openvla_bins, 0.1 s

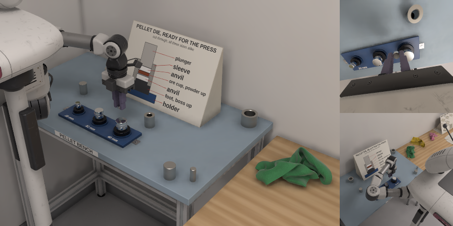R -176 -29 1701, 0 84 55, 79 33 -52, 18. Base. Camera 992, 0 -84 -54

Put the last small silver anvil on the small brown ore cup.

111 123 136 128 128 129 23 128 128 128
